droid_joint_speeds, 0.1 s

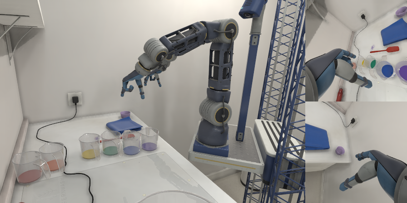R joints 1 -5 0 125 1 23 -2, 606 -126 230, 0 0 -100, 100 0 0, 81, tips 13 -11 103, 20 89 104, 5 90 105, -8 34 56. L joints 36 -4 -8 115 35 46 -64, 537 346 276, 0 0 -100, -100 2 0, 56, tips 13 8 104, 13 -85 104, 5 -36 63, -9 -34 56. Torso joints 544. Camera 189 1112 494, 31 -91 -28, -95 -32 2

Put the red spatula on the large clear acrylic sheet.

[0.00, 0.00, 0.00, 0.00, 0.00, 0.00, 0.00, 0.00, 0.000, 0.000, 0.000, 0.000, 0.000, 0.000, 0.000, 0.000, 0.000, 0.000, 0.000, 0.000, -0.15, 0.24, 0.11, -0.01, 0.14, -0.01, -0.40, 0.55, 0.000, -0.051, -0.056, 0.000, 0.040, -0.056, 0.000, 0.000, 0.000, 0.000, 0.000, 0.000, 0.000]
